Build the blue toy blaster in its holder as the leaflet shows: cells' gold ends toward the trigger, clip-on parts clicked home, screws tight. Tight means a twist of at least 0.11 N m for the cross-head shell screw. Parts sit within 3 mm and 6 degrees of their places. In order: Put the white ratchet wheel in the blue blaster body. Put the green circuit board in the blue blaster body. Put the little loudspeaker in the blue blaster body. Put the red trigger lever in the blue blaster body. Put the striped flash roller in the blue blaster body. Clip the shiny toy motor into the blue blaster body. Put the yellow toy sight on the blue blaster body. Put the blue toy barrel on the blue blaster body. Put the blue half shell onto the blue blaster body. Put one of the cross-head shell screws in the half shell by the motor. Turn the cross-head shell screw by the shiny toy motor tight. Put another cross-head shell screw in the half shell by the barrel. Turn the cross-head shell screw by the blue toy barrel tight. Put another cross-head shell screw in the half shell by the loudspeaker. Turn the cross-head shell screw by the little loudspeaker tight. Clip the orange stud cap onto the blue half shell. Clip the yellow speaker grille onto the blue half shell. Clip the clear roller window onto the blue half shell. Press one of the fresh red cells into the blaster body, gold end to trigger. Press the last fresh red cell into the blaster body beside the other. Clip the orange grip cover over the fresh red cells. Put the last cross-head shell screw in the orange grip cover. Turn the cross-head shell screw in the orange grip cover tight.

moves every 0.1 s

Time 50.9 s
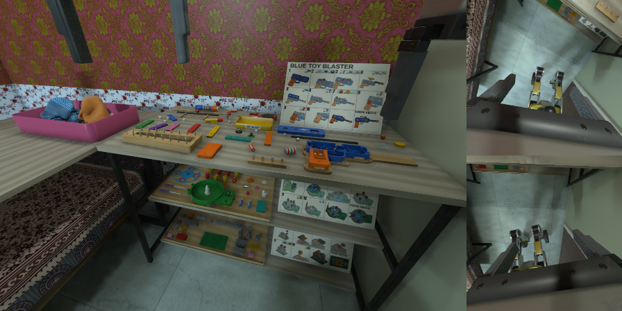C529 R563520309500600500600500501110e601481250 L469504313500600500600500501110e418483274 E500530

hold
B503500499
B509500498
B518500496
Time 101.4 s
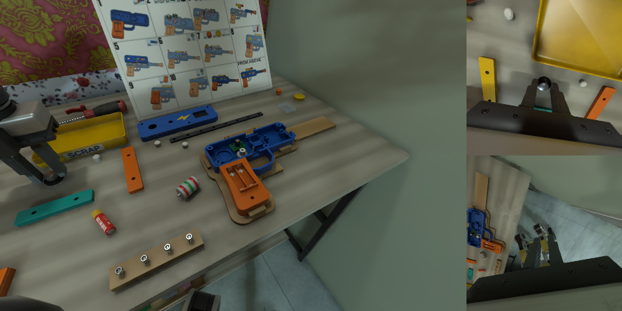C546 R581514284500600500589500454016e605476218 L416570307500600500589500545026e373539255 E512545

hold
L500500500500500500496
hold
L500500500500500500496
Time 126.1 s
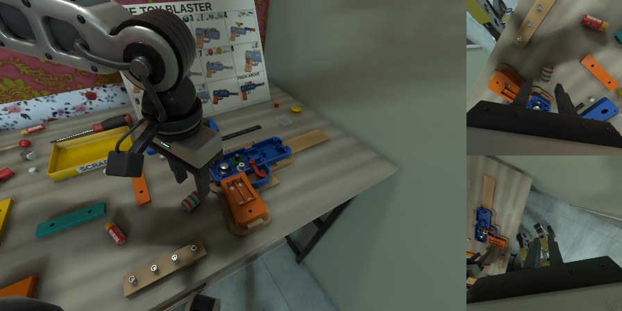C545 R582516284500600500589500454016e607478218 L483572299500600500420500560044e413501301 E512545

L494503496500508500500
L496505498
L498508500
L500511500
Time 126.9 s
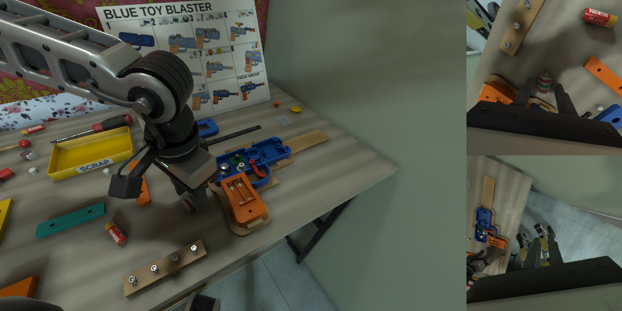C545 R582516284500600500589500454016e607478218 L482581299500600500423500564044e413505303 E512545

L500508500
hold
hold
hold
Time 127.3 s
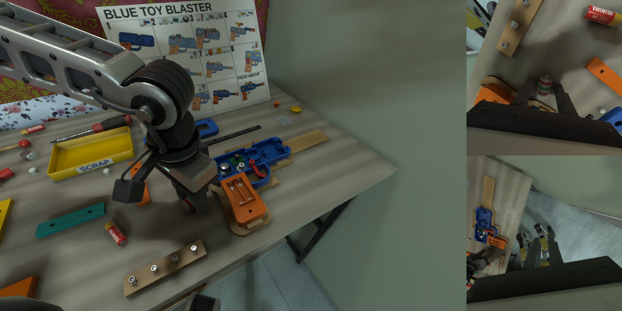C545 R582516284500600500589500454016e607478218 L482582299500600500423500564044e413506304 E512545

L500500500500501500496
hold
L500500500500500500496
hold
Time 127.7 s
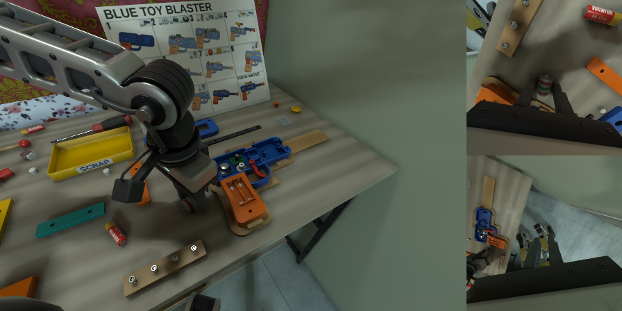C545 R582516284500600500589500454016e607478218 L482582299500600500424500565036e413506304 E512545

L500500500500500500496
hold
L500500500500500500496
hold
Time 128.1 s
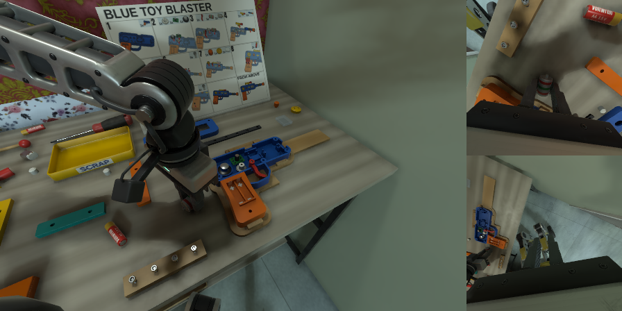C545 R582516284500600500589500454016e607478218 L482582299500600500424500565028e413506304 E512545

L500500500500500500496
hold
L500500500500500500496
hold
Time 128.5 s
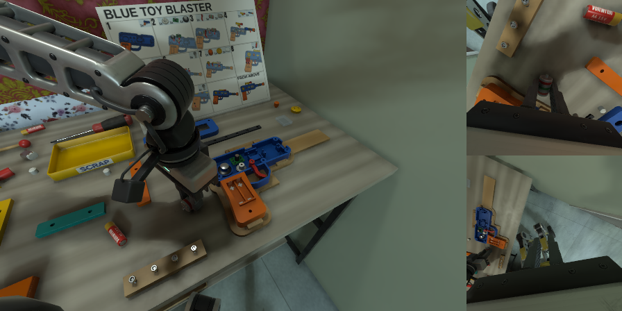C545 R582516284500600500589500454016e607478218 L482582299500600500424500565023e413506304 E512545

L500500500500500500496
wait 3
L500489500
L501477500
L503469502e499485491
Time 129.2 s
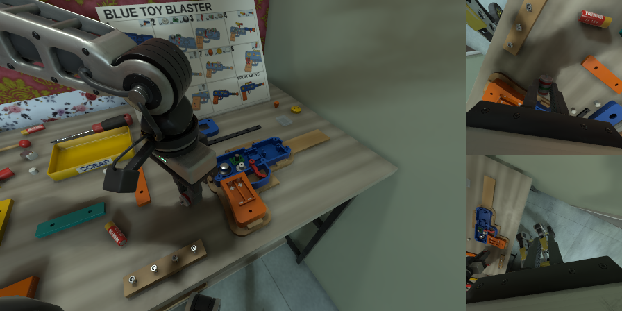C545 R582516284500600500589500454016e607478218 L482576299500600500424500565023e412504302 E512545

L506468505500502501500
L517479514500505501500
L528492523500507500500
L533498527499509500500
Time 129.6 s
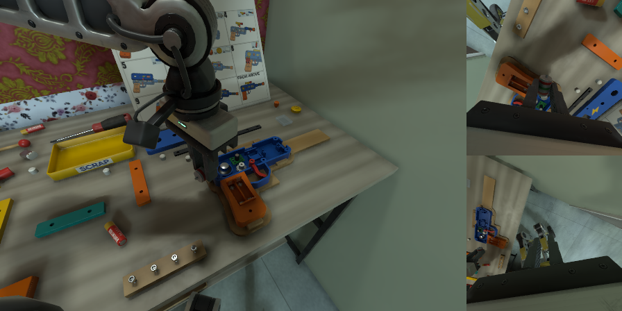C545 R582516284500600500589500454016e607478218 L491568306499600500429500571023e418499303 E512545

L534497527500509500500
L535497527501509499500
L534498527501509499500
L534500528500509499500e535504509
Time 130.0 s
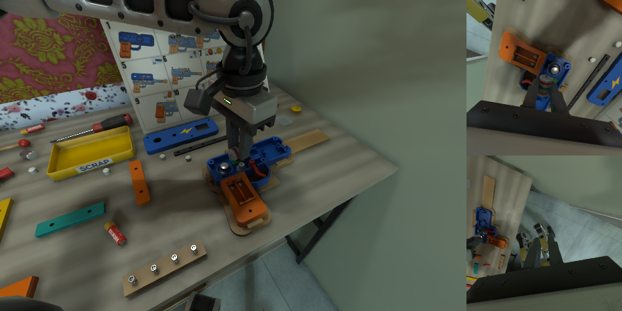C545 R582516284500600500589500454016e607478218 L506567318500600499440500580023e433501309 E512545

L535501528500510500500
L535502527501510500500
L533502524501509499500
L525502518501507499500
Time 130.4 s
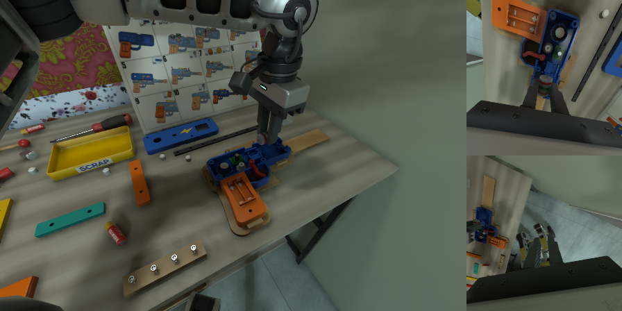C545 R582516284500600500589500454016e607478218 L521567329500600499452501588023e449504312 E512545

L517502512501505500500
L508504507
L502508503
L500513501
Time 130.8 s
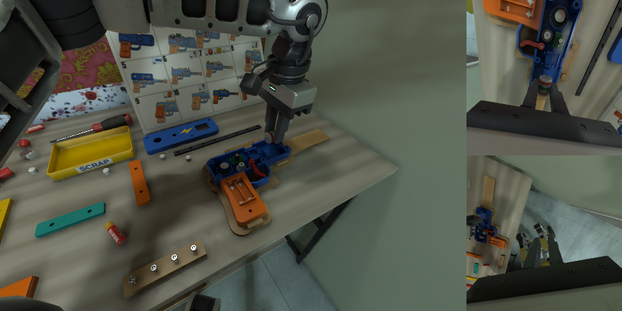C545 R582516284500600500589500454016e607478218 L524570331500600500454500589023e455506313 E512545

L500514500
L500511500
L500508500
hold
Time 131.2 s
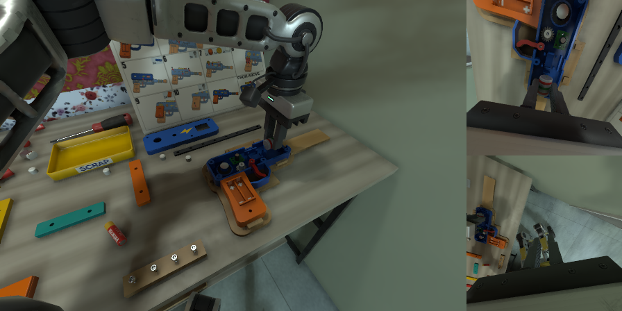C545 R582516284500600500589500454016e607478219 L524574332500600500454500589023e455509314 E512545

L500501499
hold
hold
L500501501
L500503502
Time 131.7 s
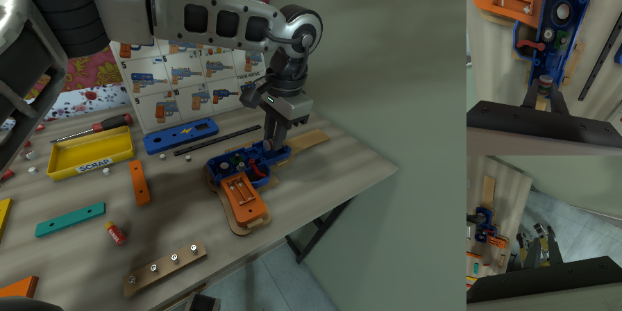C545 R582516284500600500589500454016e607478218 L524575331500600500454500589023e455509314 E512545

L500505501
L500505500
L499504500
L499503500
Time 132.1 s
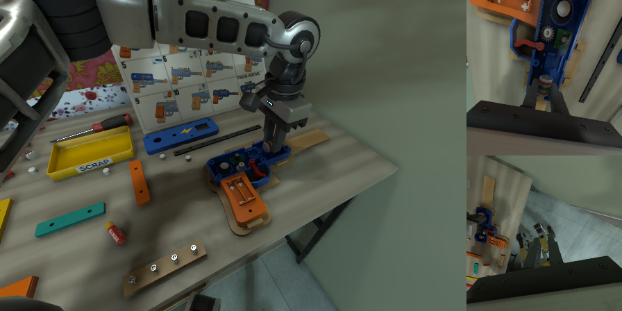C545 R582516284500600500589500454016e607478218 L524577332500600500454500589023e455510314 E512545

hold
hold
hold
L501501500
hold
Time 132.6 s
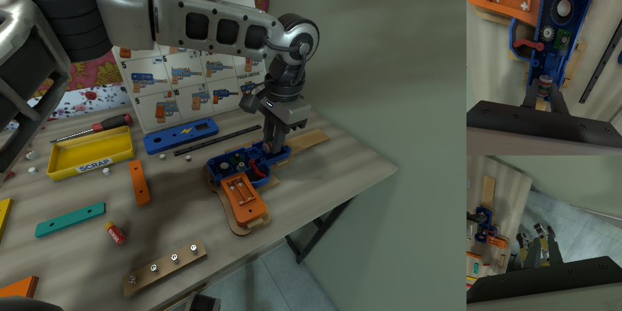C545 R582516284500600500589500454016e607478219 L524577332500600500454500589023e455510314 E512545

L501502499
L500502499
L500503500
L500503501
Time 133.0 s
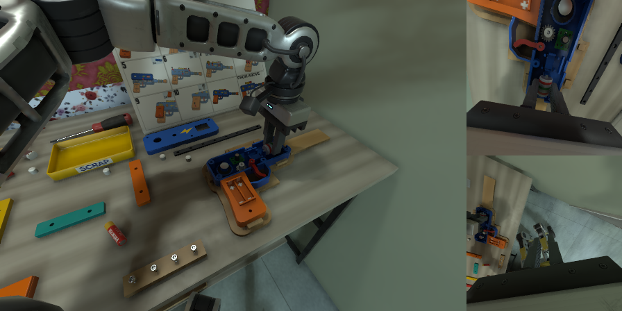C545 R582516284500600500589500454016e607478219 L524578332500600500454500589023e455511314 E512545

L500503500
L500502500
L500502500
L500502500
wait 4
L500503500
hold
hold
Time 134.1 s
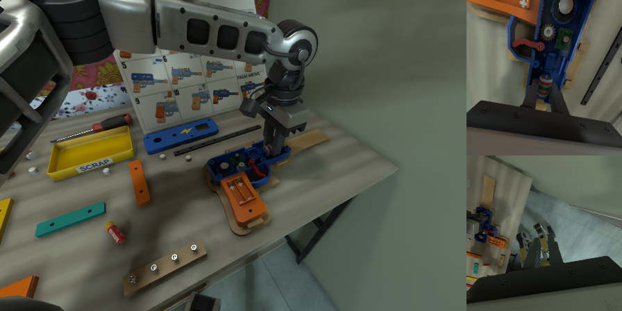C545 R582516284500600500589500454016e607478219 L524579332500600500454500589023e455511315 E512545

L500502500500501500514
L500501500500501500507
hold
L500499500
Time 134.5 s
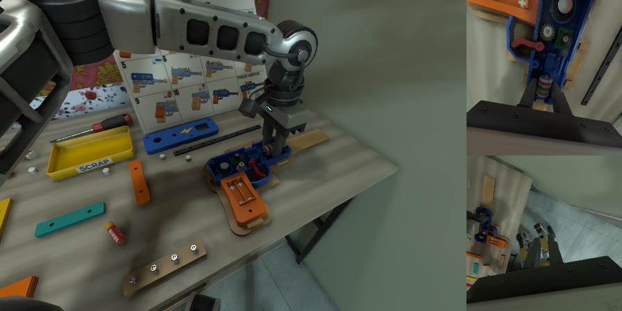C545 R582516284500600500589500454016e607478218 L524579332500600500455500589030e455511314 E512545

hold
hold
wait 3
L500492500
L499484500
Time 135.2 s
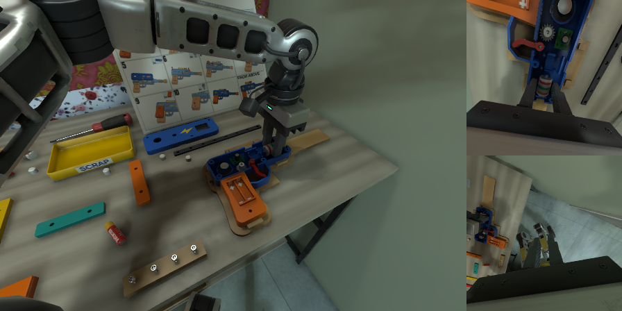C545 R582516284500600500589500454016e607478218 L524578332500600500455500589030e455511314 E512545

L499488500
L500496500
hold
hold
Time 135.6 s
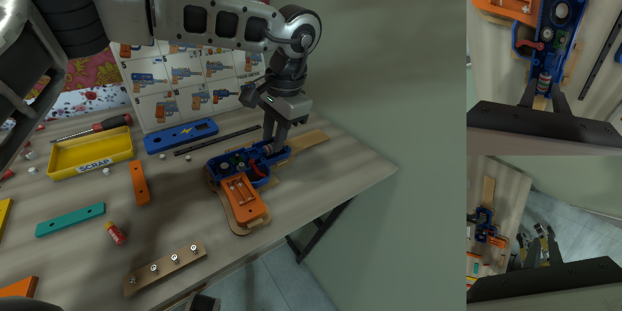C545 R582516284500600500589500454016e607478218 L524575332500600500455500589030e455509314 E512545

L500489500500500500514
L497479499500499500500
L484479497500497500500
L470486495499495500500
